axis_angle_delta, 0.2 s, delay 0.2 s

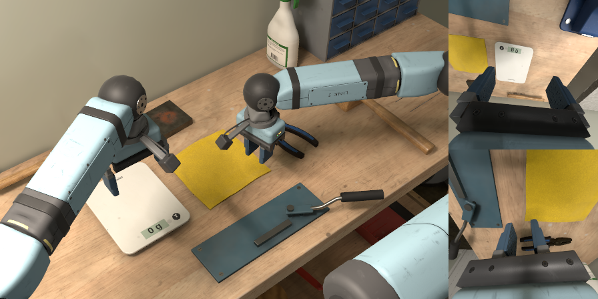R 639 -139 108, 2 0 -100, 98 22 2, 28. L 623 163 258, 0 0 -100, 0 100 0, 94. Camera -46 441 1035, 57 -40 -72, -60 -80 -2

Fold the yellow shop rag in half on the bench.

right position: 0.9 4.4 -5.1; rotation: 0.11 -0.35 -0.93 10.4
left position: 0.0 0.0 -0.1
